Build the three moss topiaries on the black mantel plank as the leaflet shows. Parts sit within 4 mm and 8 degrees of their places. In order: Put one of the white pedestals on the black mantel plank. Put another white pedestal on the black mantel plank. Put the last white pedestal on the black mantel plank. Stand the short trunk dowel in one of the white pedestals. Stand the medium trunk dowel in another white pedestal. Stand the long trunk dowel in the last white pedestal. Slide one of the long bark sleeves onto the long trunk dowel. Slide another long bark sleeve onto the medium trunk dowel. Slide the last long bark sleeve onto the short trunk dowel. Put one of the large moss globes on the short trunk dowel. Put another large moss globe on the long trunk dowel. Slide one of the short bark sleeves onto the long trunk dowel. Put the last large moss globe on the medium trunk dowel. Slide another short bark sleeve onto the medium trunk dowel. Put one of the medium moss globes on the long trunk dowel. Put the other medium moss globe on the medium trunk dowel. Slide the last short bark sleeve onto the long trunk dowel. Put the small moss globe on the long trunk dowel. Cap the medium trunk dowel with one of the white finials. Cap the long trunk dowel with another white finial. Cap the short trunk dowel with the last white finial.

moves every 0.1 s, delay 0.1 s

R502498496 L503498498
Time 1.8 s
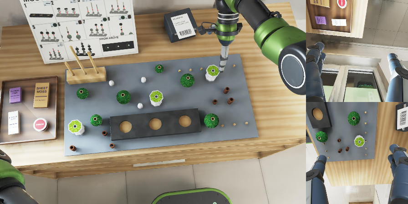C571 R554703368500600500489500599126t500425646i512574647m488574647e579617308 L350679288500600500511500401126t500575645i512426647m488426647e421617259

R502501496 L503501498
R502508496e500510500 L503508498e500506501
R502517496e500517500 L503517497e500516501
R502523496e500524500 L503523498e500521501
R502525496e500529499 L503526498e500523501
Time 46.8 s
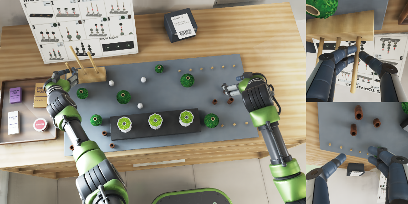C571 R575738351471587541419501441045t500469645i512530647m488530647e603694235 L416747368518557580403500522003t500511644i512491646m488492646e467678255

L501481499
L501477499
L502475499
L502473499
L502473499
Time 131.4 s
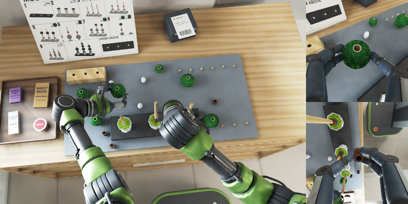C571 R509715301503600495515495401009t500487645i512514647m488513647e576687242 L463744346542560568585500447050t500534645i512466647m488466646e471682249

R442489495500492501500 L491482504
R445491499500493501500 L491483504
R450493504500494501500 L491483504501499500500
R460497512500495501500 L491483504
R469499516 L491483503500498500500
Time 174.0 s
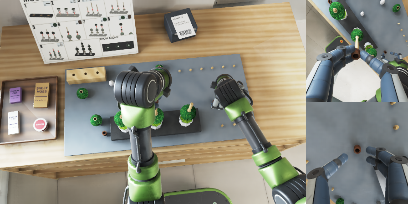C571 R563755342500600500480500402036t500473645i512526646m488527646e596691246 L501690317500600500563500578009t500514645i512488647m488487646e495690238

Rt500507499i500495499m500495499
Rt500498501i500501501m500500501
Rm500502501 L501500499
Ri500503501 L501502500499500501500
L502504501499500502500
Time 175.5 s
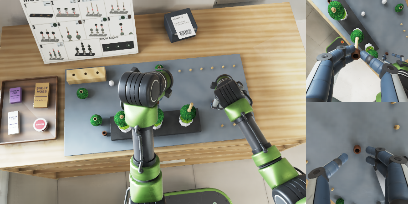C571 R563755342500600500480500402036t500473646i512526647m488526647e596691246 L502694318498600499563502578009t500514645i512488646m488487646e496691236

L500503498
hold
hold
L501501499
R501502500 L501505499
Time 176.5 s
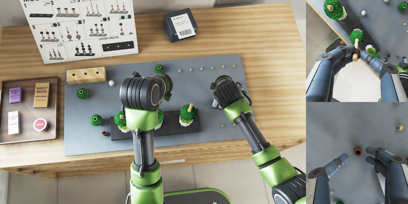C571 R563758342500600500480500402036t500473646i512526647m488526647e596691247 L502703318498600499563502578009t500514645i512488646m488487646e496692231

R501507499 L500522500
R501506499 L500522500
R501507499 L500520500
R501507500 L501517499
R501506500 L501512499
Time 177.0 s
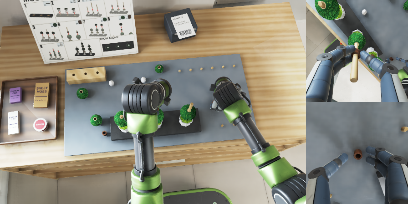C571 R563762342500600500480500402036t500473646i512526647m488526647e596691247 L502712318498600499563502578009t500514645i512488646m488487646e496693227

R501504500 L501509498
R501503499 L500505499
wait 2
R500499499
hold
Rt500504500i500496500m500496500
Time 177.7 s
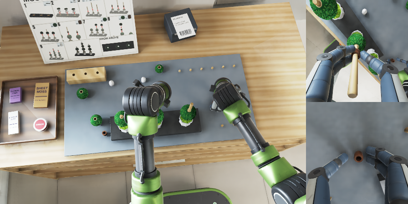C571 R563763342500600500480500402036t500473646i512526647m488526647e596690248 L502715318498600499563502578009t500514645i512488646m488487646e497693226

Rt500505500i500495500m500495500
Rt500505500
Rt500505500i500495500m500495500
Rt500505500i500495500m500495500
Rt500505500i500495500m500495500
Rt500505500i500495500m500495500 Lt500492497i500505498
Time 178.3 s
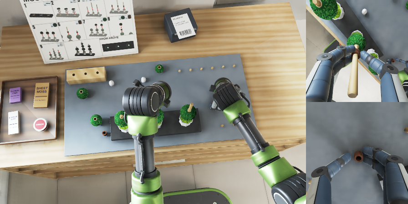C571 R563763342500600500480500402021t500481646i512519647m488518647e596690248 L502715318498600499563502578009t500514645i512488646m488487646e497693226

Rt500505500i500495500m500495500
Rt500505500i500495500m500495500
Rt500505500i500495500m500495500
Rt500501500i500499500m500499500
Rt500504498i500497499m500497499
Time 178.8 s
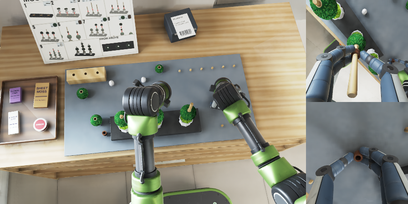C571 R563763342500600500480500402011t500485646i512514647m488513647e596690248 L502715318498600499563502578009t500513645i512488647m488487646e497693226

Rt500508496i500495497m500495497
Ri500494497
Rt500508497i500494498m500494498
Rm500493498
Lt500495498i500505498m500504499
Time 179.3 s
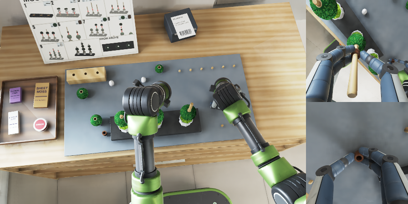C571 R563763342500600500480500402007t500488645i512512646m488513646e596690248 L502715318498600499563502578009t500513645i512488647m488487646e497693226

Lt500498499i500502499m500501499
Lt500501500i500499500m500499500
Lt500502500i500498500m500498500
Lt500503500i500497500m500497500
Lt500504500i500496500m500496500
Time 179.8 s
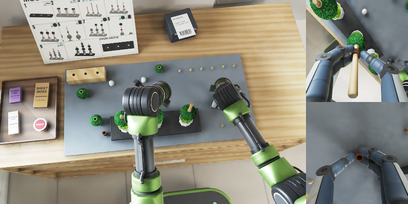C571 R563763342500600500480500402007t500488645i512512646m488512646e596690248 L502715318498600499563502578013t500515645i512486647m488485646e497693226

Lt500512500i500488500m500488500
Lt500510500m500490500
hold
hold
L500499499
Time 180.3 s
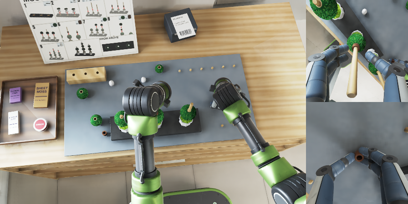C571 R563763342500600500480500402007t500488645i512512646m488512646e596690248 L502715318498600499563502578035t500527645i512474647m488474646e497693226

R500496499 L496497502
R500491499 L491495506
R500486498 L484494511
R499482498500501499500 L478494514500501501500t500504500i500496500m500496500
R497475497 L469496518503504503500t500513500i500488500m500487500
R494468495 L460499519506507506500t500515500i500486500m500485500
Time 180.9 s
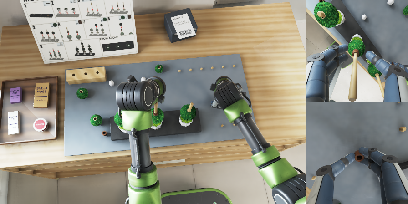C571 R563759342500600500480500402007t500488645i512512646m488512646e596691247 L497713322498600499563502578037t500527645i512473647m488474646e495692230

R491462492 L455503520509510508500
R488458490 L454505518510511509500m500494500
R488457490500501500500 L453506518511512510500
R488458491 L453507517512512509500
R488458491 L454509516513513509500
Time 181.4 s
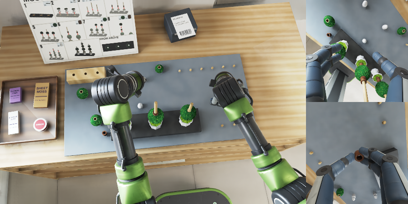C571 R559740338500600501479501402007t500488645i512512646m488512646e595691245 L474715332486598515575501566065t500542645i512460647m488459647e490691234

R487457492499501500500 L456512514513512509500
R487457492t500505499i500494498 L459516512514512509500
R488458491500501500500 L461521509514511509500
R489459491500501500500 L463525507515511509500
R488460490 L463528507515510509500
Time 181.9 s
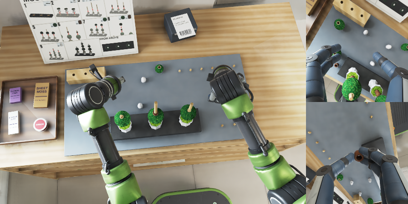C571 R553721335500600501477501403007t500487645i512512646m488512646e592690247 L454722339478590538586500551066t500542645i512460647m488459647e487692232

R484462488499502501500 L464528506516510508500
R479466485 L464528506516510508500
R474471483498502501500 L464528505517510507500
R471476481498502501500 L465528505517510507500
R470481480497502501500 L469530505515509506500
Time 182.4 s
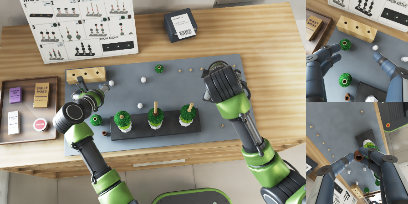C571 R543705329499600500475499403007t500487645i512512646m488512646e585688250 L437736342477575562593499536066t500542645i512460647m488459647e483691230

R470485480498502502500 L474531505513508505500
R477494484 L481529504510506504500
R484502489 L487525503507504502500
R492506493499500500500 L493519501504503501500
R496506496 L497513501502502501500
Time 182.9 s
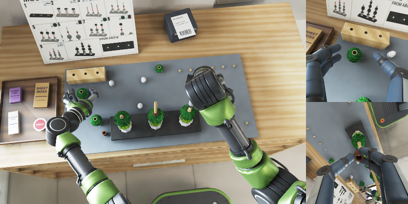C571 R532702322498600498473497404007t500487645i512512646m488512646e581686251 L427748345480562576596500526066t500542645i512460647m488459647e477689235

L499507499501501501500
hold
hold
hold
hold
hold
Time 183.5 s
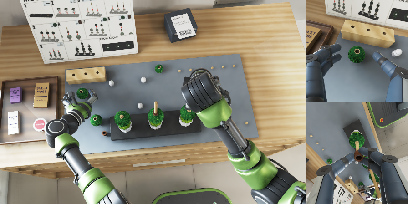C571 R531703321498600497473496404007t500487645i512512646m488512646e581686250 L426752345480560577597500525066t500542645i512460647m488459647e474688237

L502498500
L502498501
hold
hold
L501499499
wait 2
R501500500
R500502500500500498500
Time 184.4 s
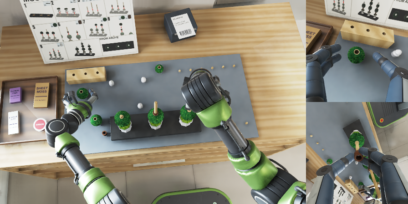C571 R531703321498600497473496404007t500487645i512512646m488512646e581686250 L426752345480560577597500525066t500542645i512460647m488459647e474688237

R499503500
R499503499499500498500
R500502499
R501502500
R501503500
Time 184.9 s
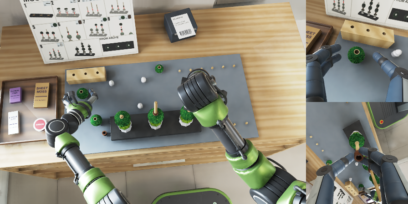C571 R530705321500600496473496404007t500487645i512512646m488512646e580686251 L426752345480560577597500525066t500542645i512460647m488459647e474688237

R501504499
R501504499
R501504499
R501504499
R502505499
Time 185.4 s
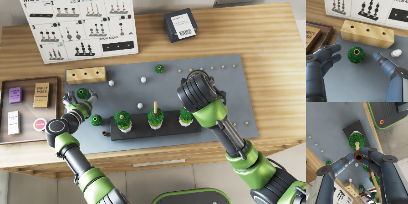C571 R530707322500600496473496404007t500487645i512512646m488512646e580686250 L426752345480560577597500525066t500542645i512460647m488459647e474688237

R502504499
hold
hold
hold
R501503499 L501501500
R501507498 L500503501
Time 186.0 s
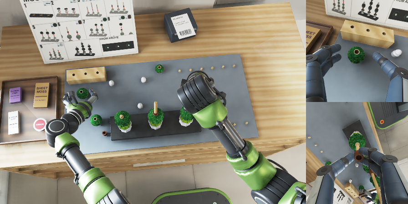C571 R531708322500600496473496404007t500487645i512512646m488512646e581687250 L426752345480560577597500525066t500542645i512460647m488459647e474688237

R501511499 L500507502
R501514499 L500509502
R501516500 L500511502
R502516499 L500510503
R502516499 L501510503
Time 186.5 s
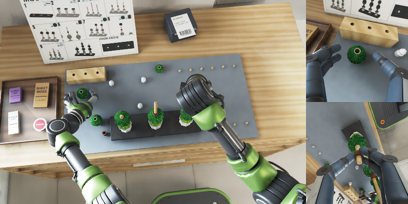C571 R530714322500600496473496404007t500487645i512512646m488512646e582687249 L426756347480560577597500525066t500542645i512460647m488459647e472687239

R502516499 L502510503
R501514499 L501509503
R501512499 L501508502
R500510499 L501506502
R500507499 L501504501
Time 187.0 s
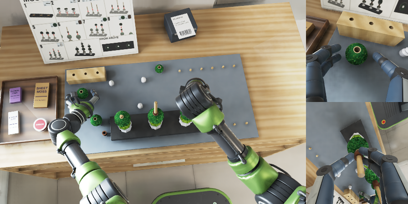C571 R531721322500600496473496404007t500487645i512512646m488512646e584688247 L426761348480560577597500525066t500542645i512460647m488459647e469684243

L501502500
hold
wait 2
Rt500503499i500498499m500497499 Lt500495500i500505500m500505500
Rt500501500i500499500m500499500
Rt500498500i500502500m500502500 Lt500495500i500505500m500505500
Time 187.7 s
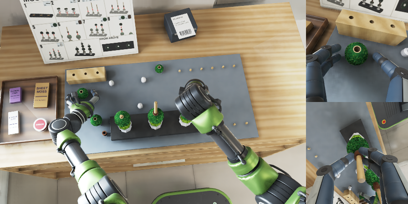C571 R530723321500600496473496404007t500487646i512512646m488512646e584688247 L426762349480560577597500525065t500542645i512460647m488460647e468683245

Rt500497500i500503500m500503500 Lt500495500i500505500m500505500
Rt500496500i500504500m500504500 Lt500495500i500505500m500505500
Rt500492500i500508500m500508500 Lt500495500i500505500m500505500
Rt500488500i500511500m500512500 Lt500495500i500505500m500505500
Rm500510500 Lt500495500i500506500m500505500
